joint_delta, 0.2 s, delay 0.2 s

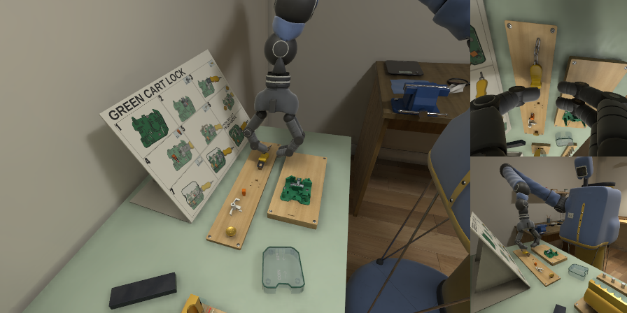R joints 126 30 -120 128 -46 15 10, 587 -5 47, 1 28 -96, -100 3 0, 27, tips 0 -26 159, 15 24 160, -15 24 160. Torso joints 530. Camera 487 543 475, 28 -74 -62, -95 -30 -8

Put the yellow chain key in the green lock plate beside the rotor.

R501503486472497516468502t500499499i500501500m500501500
